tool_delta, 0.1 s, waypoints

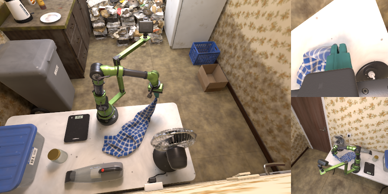R 108 836 561, 20 98 5, 95 -18 -26, 2. Camera 1819, 2 84 55, 100 -3 0

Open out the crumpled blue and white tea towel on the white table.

R503556582502500476502
